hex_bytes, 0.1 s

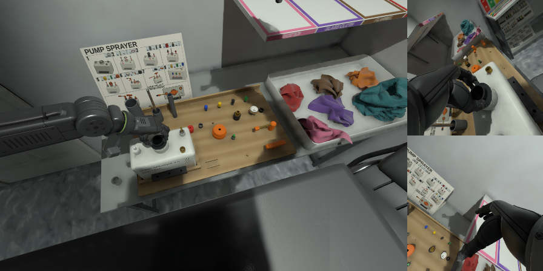R 140 157 453, 0 100 0, -26 0 97, 81, tips 13 -10 103, 18 89 104, 3 89 105, -11 90 102, -24 88 86. L -149 474 241, 1 100 0, -90 1 -43, 32, tips 13 -17 104, 20 -61 105, 5 -62 105, -9 -36 47, -18 -35 43. Base. Head -15 61. Camera 682, 0 88 48, 100 0 0

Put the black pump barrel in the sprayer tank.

800800800800800800000800800800800800800800800800800800800800800800800800800800800800CBA800800800800800800800800800800800800800800800800800800800800
